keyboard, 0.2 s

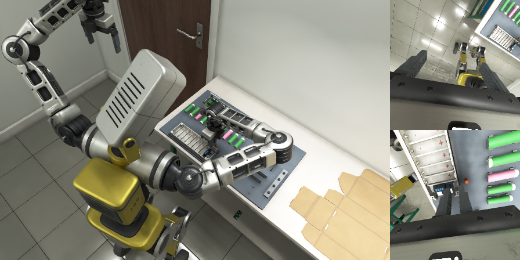R 94 1010 682, 0 100 0, 67 0 75, 16. L -324 628 854, 0 100 0, 90 0 -44, 110. Base. Camera 1076, 1 80 60, 100 -2 0

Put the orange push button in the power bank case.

R> d15 f6 w15
